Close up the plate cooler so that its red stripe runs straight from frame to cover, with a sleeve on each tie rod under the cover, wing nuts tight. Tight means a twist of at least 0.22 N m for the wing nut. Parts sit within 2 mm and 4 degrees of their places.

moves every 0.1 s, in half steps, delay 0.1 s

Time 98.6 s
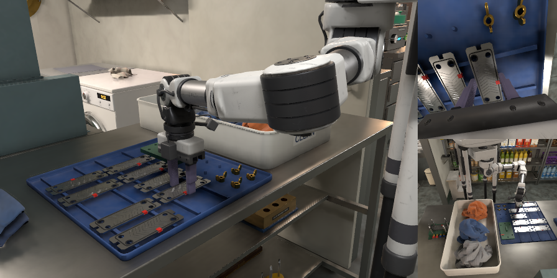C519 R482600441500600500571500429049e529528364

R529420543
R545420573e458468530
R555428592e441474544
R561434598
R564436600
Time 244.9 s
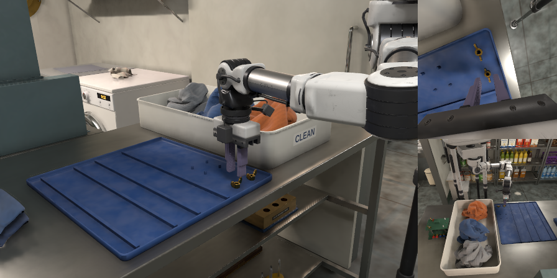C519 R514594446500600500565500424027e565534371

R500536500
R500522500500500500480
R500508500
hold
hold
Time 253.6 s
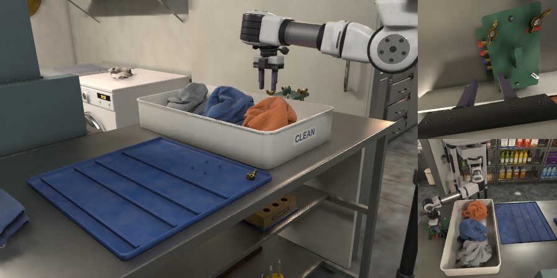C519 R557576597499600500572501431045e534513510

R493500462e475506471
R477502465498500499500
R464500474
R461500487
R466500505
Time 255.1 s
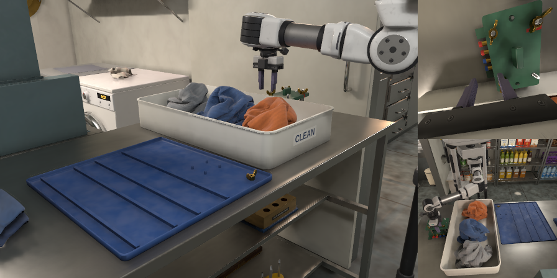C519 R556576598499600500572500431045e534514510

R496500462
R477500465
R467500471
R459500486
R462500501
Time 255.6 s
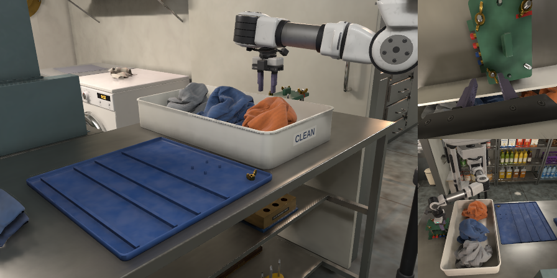C519 R553576590500600500572500431046e529514503

R473500516
R484500528
R498500536
R511502539
R528502532
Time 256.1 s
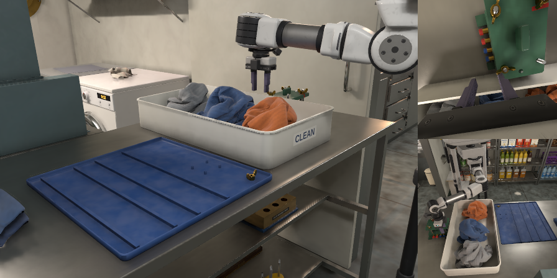C519 R549576595500600499572500431046e531514506

R537502524
R540500508
R535500493
R522500477
R513500466
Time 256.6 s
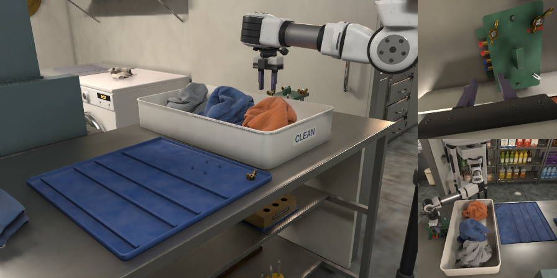C519 R557576598499600500572500431045e534514511

R496500462
R482500463
R467500471
R462502483
R464502498
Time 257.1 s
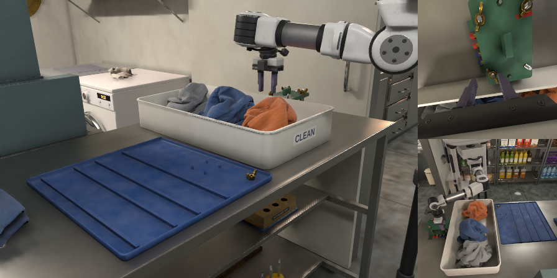C519 R553576590500600500572500431046e529514504

R473500513
R482500527
R493500536
R511500539
R525500535
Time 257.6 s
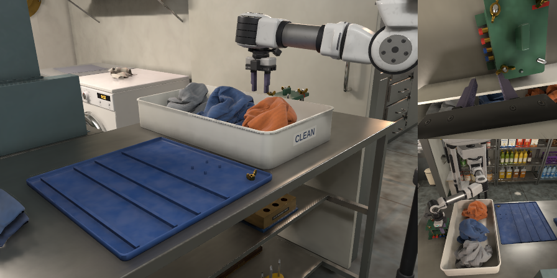C519 R549576595500600499572500431046e530514506

R536500523
R538500511
R522490508
R507480504
R508482475
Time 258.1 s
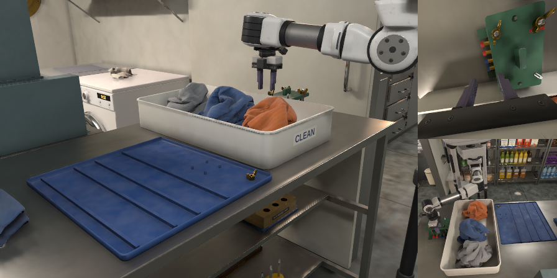C519 R555575600500600500572500431046e535514511

R516494448500500500482
R514510446
R509524462
R503528481
R501522493
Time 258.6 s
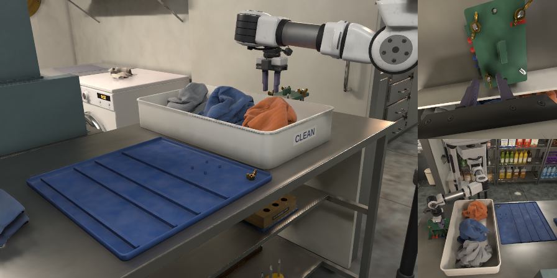C519 R558577590499600500572500431030e530513504

hold
R500504500
hold
hold
R500500500500500500480
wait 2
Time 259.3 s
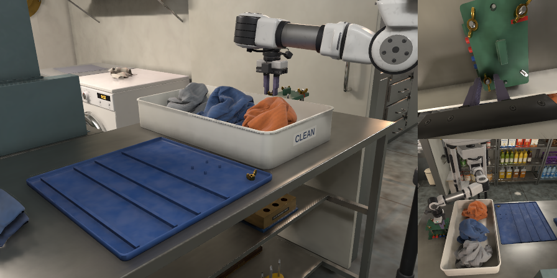C519 R558579590500600500572500431027e529514504

hold
hold
hold
R500500500500508500500
R500500500500546500500
R500500500500588500500
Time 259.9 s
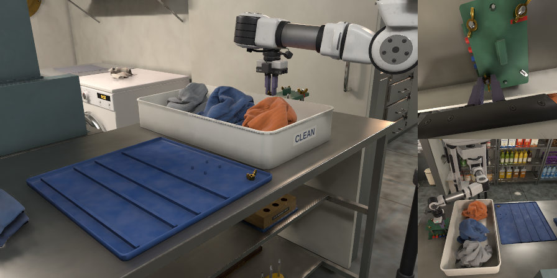C519 R558579589500600500569500427016e529515504

R500500500500612500500
R500500500500616500500
R500500500500616500500
R500500500500616500500
R500500500500614500500
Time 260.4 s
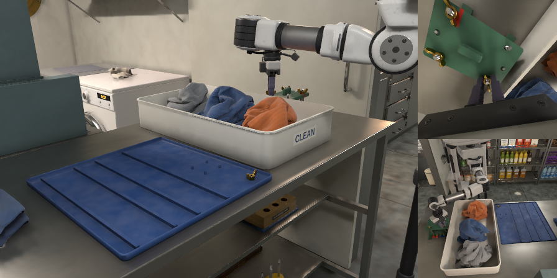C519 R558579589500600500487500401016e529516504

R500500500499608502500
R500500500499592502500
R500500500500576500500
R500500500500560500500
R500500500500544500500
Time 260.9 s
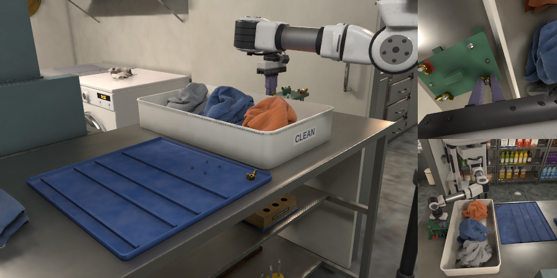C519 R558579589500600500416500446015e529517504

R500500500500524500500
R500500500500510500500
hold
hold
R500500500500502500515
R500500500500502500512
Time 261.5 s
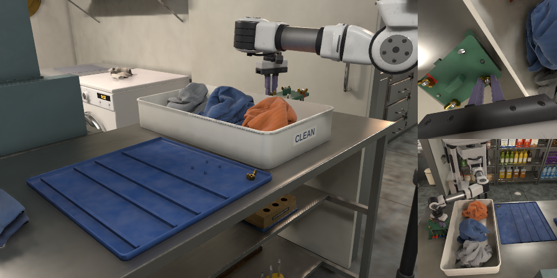C519 R558579590500600500407500463015e529517504

hold
hold
hold
hold
hold
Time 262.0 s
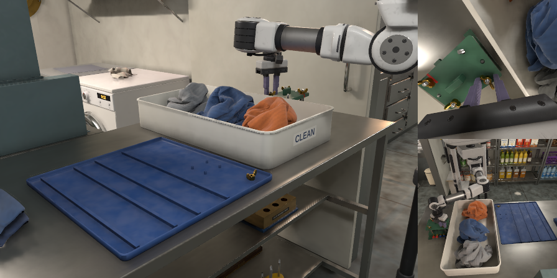C519 R558579590500600500407500464027e529517504

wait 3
R498470493
R496442483500496500500
R490436460500472500500
R483452437500446500500
R477468425500428500500
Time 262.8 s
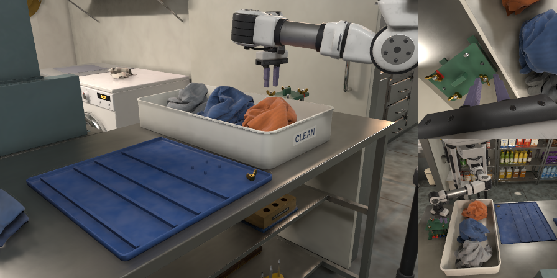C519 R557569584500600500412500453027e527512500

R478478421498420499500e465486427
R480484419498418499500
R480484419498418499500
R478486421500418500500
R478486421500418500500
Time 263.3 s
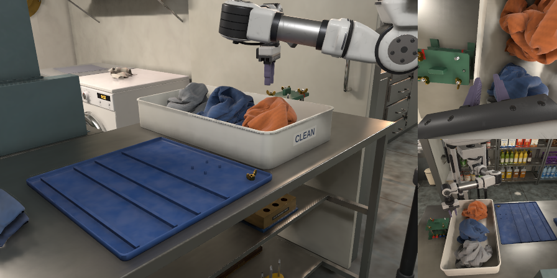C519 R551563563500600500464500407027e519507481

R478488421498418499500
R478488418498418499500
R478490418498418499500
R480492419500418500500
R478494421500418500500
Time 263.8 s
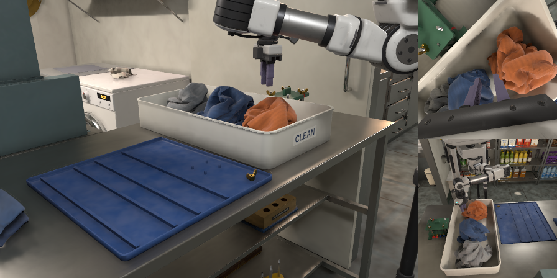C519 R546560542500600500536500407027e515501459

R477496419500418500500
R477496419498418499500
R480496419498420499500
R480496419500420500500
R477498419500418500500
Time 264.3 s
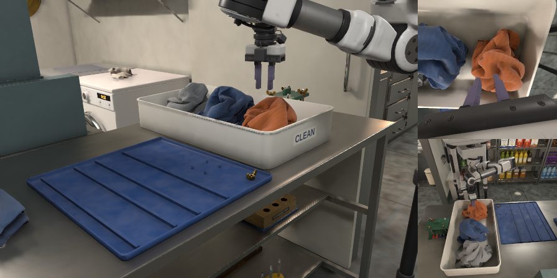C519 R541559521500600500589500455027e518495436

R477498419500418500500e526508409
R480500419500418500500e526522412
R480504419500418500500
R477506419500418500500
R478510421498420499500
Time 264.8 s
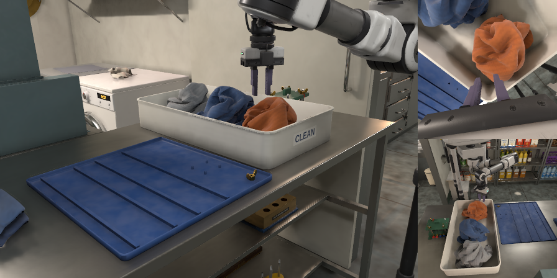C519 R535559500500600501596500527027e527495412

R478516421498420499500
R478520421500420500500
R480524422500418500500e559502432
R480528425500418500500e549534434
R479534426500420500500e549536437
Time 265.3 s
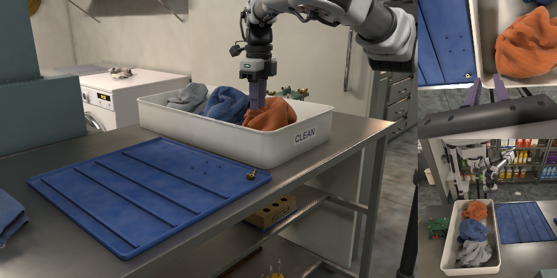C519 R530564480500600501553499585027e542492392

R479538429500420500500e553522445
R482540432499418502500
R484548436499418502500
R484556442500418500500
R487566454500420500500
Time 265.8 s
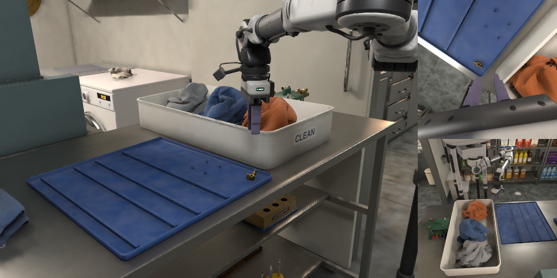C519 R526575462500600500483500598027e555498379

R491570468500422500500
R494568482500428500500
R497558492500440500500e491534495
R500534497499466502500e490524502
R500512500499488502500
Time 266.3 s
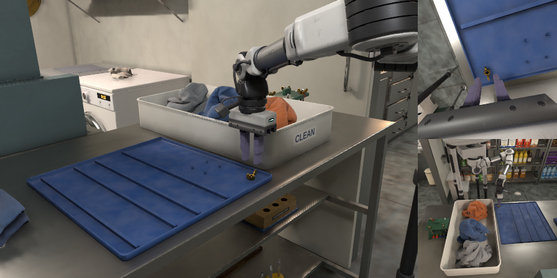C519 R524592456500600500428500569027e557505376

hold
hold
R500530500500506500500
R500558500500510500500
R502554501
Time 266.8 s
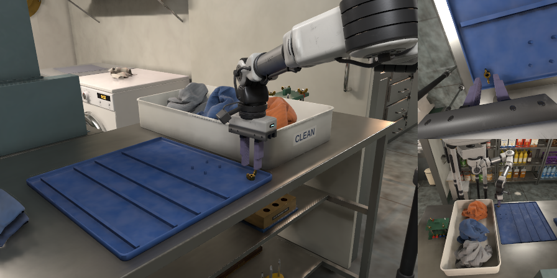C519 R524596456500600500429500570027e557506376

R500530500
hold
hold
R500500500
R500500500500500500480
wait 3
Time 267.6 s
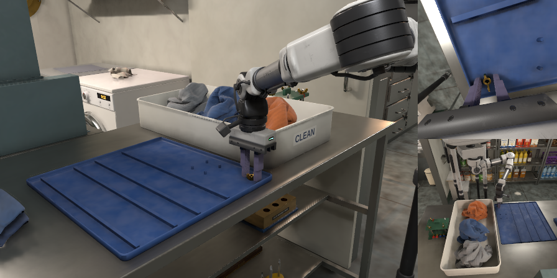C519 R524602456500600500430500572027e555511377

hold
hold
hold
hold
R500472500
R502440501
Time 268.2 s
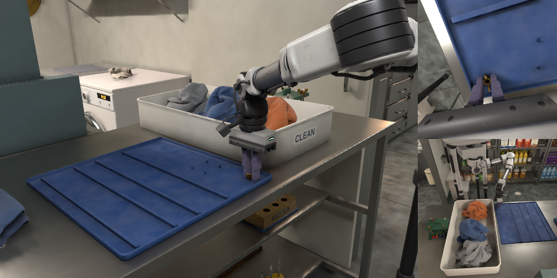C519 R524601456500600500430500572016e555511377

R503406508
R510390522
R520392544498502499500
R529404567498506499500
R536420587501508498500e446474551
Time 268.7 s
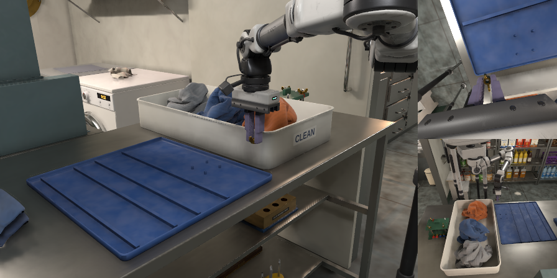C519 R527576462499600499431500572016e557497378

R540432598501506498500e426502558
R543444606501506498500e416496576
R545452610500506500500e415484596
R545462613500506500500e410500610
R547474614501506498500e418502620
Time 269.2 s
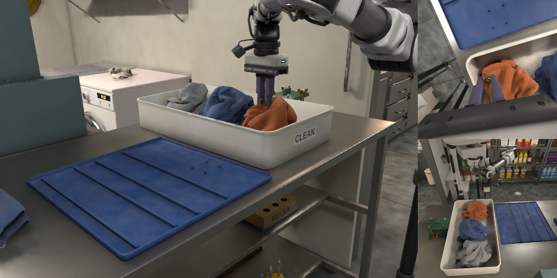C519 R537560489499600499435500576016e539492396

R547486617501506498500e432488631
R550494617500506500500e447478639
R550502617502506501500e460484642
R549508618503506500500
R547512617503506500500
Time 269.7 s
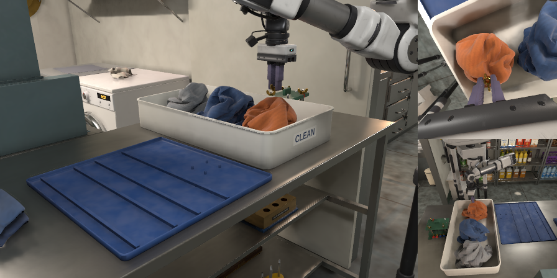C519 R549558519499600499440500580016e522489430

R547516617500506500500
R547520617500506500500e500510638
R546524616502506501500e507520630
R545530613503506500500
R545532613503506500500
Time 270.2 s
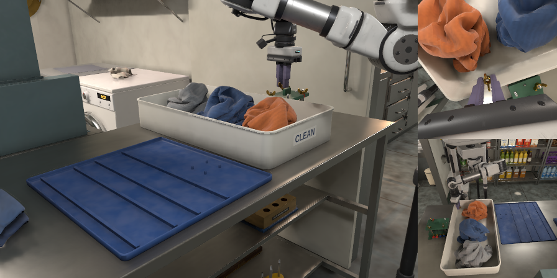C519 R561563549499600499444501583016e520490467

R544532612502506501500
R542532605502506501500
R530532581
R518528555503504500500
R506516526
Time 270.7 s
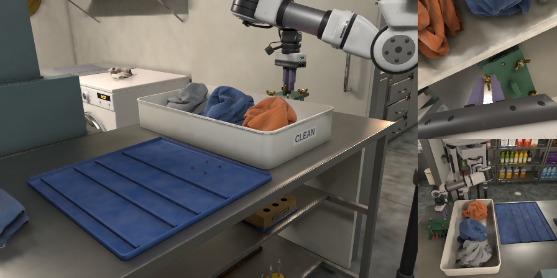C519 R572571574499600499448500585016e528497495

R501506508
hold
hold
R498504499
R498508499
R498514499
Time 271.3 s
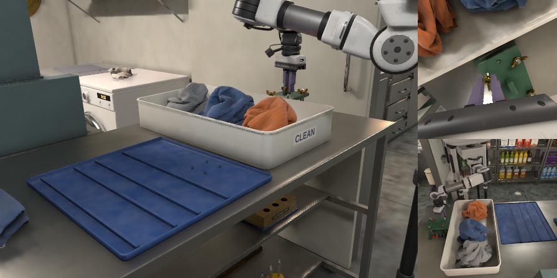C519 R572573576499600500449500586016e529499498

R500516500
R500518500
R500516500498500499500
R500512500
R500508500
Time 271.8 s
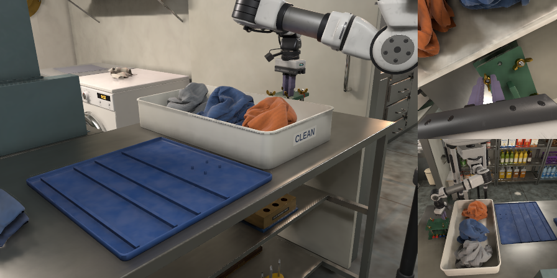C519 R572577576499600500449500586016e529501499

hold
hold
R500506500500546500500
R500506500500592500500
R500506500500614500500
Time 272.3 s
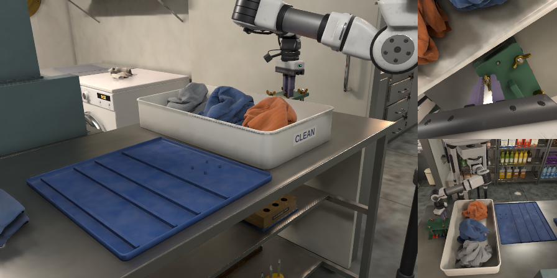C519 R572577576500600500467500594016e528501499

R500506500500616500500
R500506500500618500500
R500504500500618500500
R500504500498618499500
R500504500498618499500
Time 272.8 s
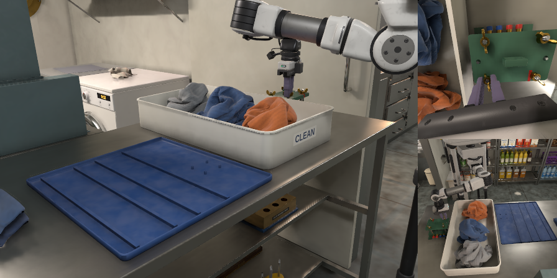C519 R572578576500600500564500577016e527506499

R500504500500618500500
R500504500500610500530
R500504500500572500500
hold
R500504500500506500500
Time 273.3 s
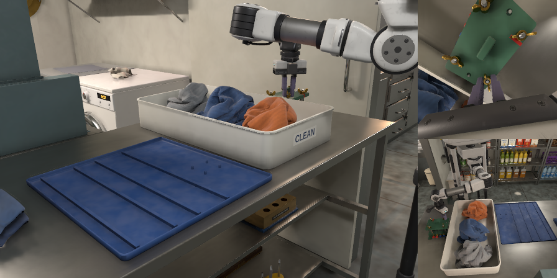C519 R572578576500600500600500504024e527509499

hold
hold
R501498498
R511490499
R519480503
R520484517
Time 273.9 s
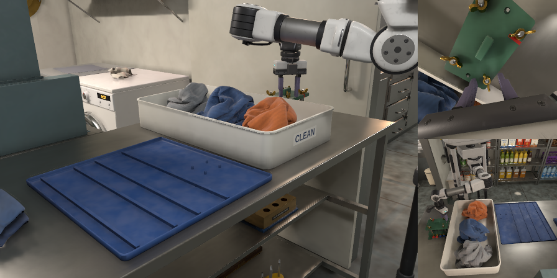C519 R573577576500600500600500504046e527508499

R516494530
R522500530
R527500518e516508524
R530500502
R533500486
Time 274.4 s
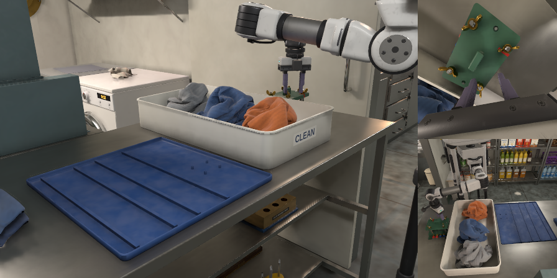C519 R578575581499600499600501504046e531508505

R528500471
R515500461
R500500457
R487500460
R475500473
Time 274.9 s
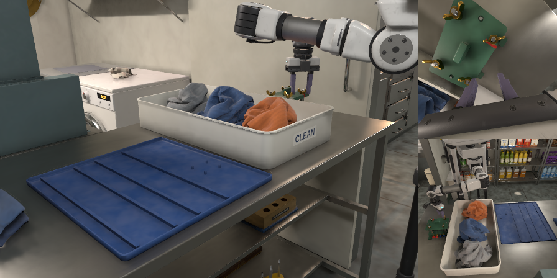C519 R583575575500600500600500503046e529508502

R468502488
R468502504
R469502518
R478500534
R490500542
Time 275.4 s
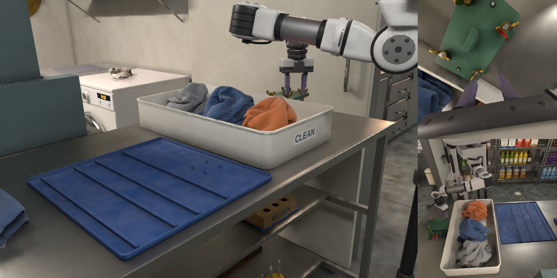C519 R576576573500600500600500503045e526508498

R505500544
R517502536
R527502521
R532500506
R533500489
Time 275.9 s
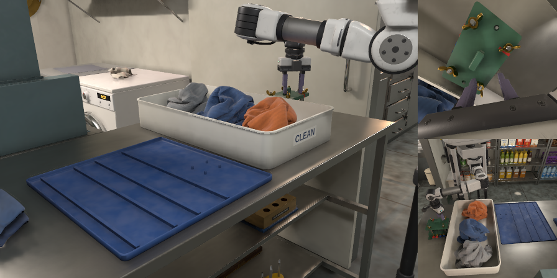C519 R577576581500600499600500504047e530509505

R529500475
R517500462
R504500459
R490500460
R478500470
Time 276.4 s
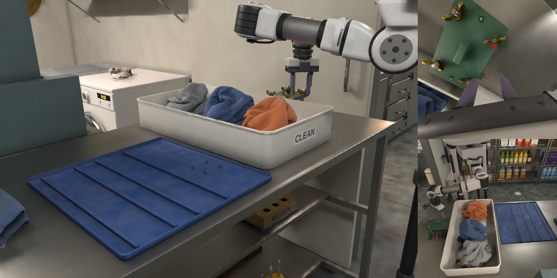C519 R583576575500600500600500503046e529508503

R469500487
R467500501
R470500516
R477502530
R489502541
